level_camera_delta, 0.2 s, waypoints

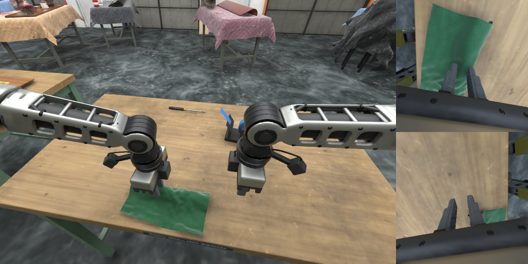R 112 395 223, 0 100 0, -17 0 -99, 21. L -114 437 240, 0 100 0, 17 0 99, 20. Base. Camera 1327, 0 68 73, 100 0 0

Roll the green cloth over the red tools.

R500500500 L500500503500500500501 B500500500
